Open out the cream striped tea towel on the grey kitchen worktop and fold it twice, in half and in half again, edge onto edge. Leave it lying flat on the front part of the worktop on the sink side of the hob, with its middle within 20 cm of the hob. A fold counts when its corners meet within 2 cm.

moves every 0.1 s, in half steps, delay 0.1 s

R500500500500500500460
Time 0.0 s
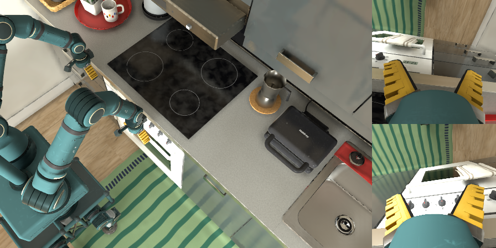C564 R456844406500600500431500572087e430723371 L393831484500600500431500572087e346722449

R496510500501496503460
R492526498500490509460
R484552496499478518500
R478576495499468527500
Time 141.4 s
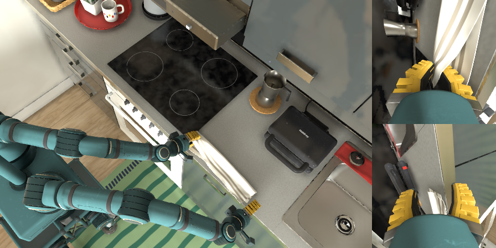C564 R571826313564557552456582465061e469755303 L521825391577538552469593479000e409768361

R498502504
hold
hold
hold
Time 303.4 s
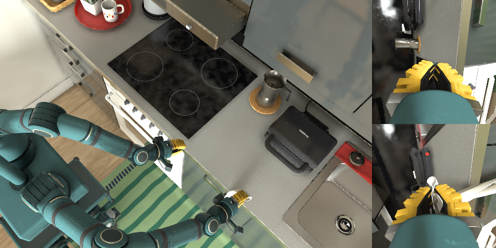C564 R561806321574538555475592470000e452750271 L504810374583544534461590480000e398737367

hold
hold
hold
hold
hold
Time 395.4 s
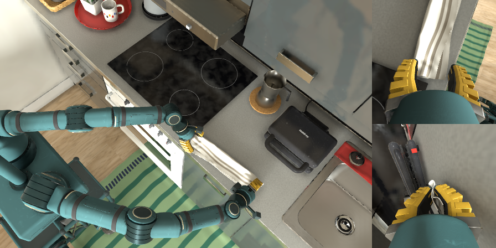C564 R581825338569538562472592474001e471774292 L520823385550583477446509417057e413769385

hold
hold
hold
hold
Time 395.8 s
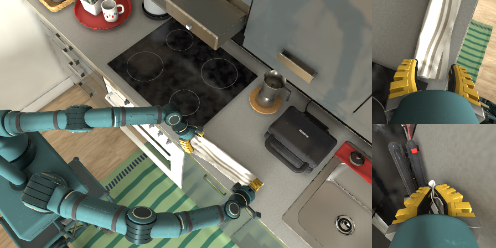C564 R581825338569538562472592474001e471774292 L520823385550583477446509417057e413769385

hold
hold
hold
L500500500500500500486
hold
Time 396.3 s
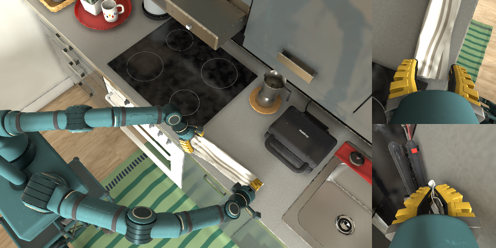C564 R581825338569538562472592474001e471774292 L520823385550583477446509417057e413769385

hold
hold
hold
hold
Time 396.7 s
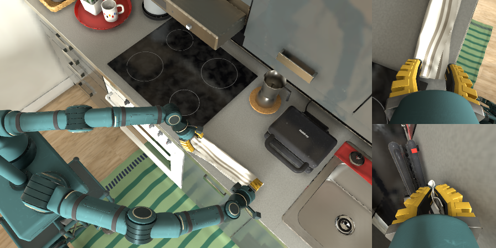C564 R581825338569538562472592474000e471774292 L520823385550583477446509417045e413769385

hold
L498500499
hold
L498502499
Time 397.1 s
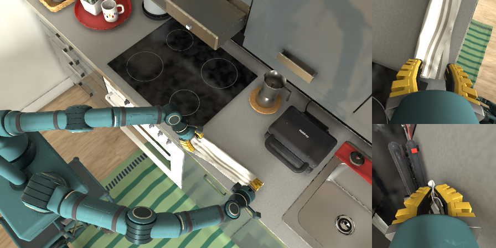C564 R581825338569538562472592474001e471774292 L520824385550583477446509417045e413769385

L499506502
L500512500
L500516500
L498514499
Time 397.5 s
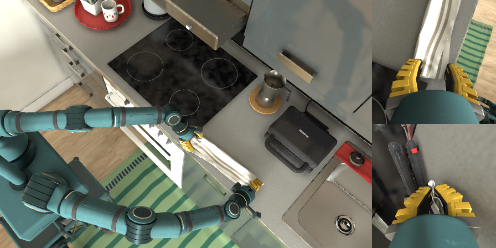C564 R581825338569538562472592474000e471774292 L520824386550583477446509417045e413769385

L500510500
L500504500
hold
L500500500
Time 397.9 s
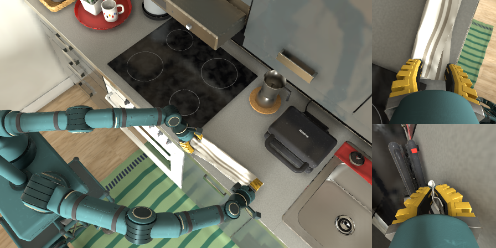C564 R581825338569538562472592474000e471774292 L519827385550583477446509417045e413770385

hold
hold
hold
hold
hold
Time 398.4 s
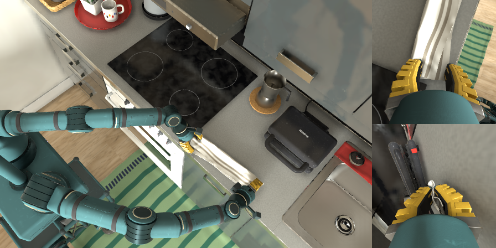C564 R581825338569538562472592474000e471774292 L519827385550583477446509417045e413770385

L500502500
L500504500
L500504500
L500504500
L500504500
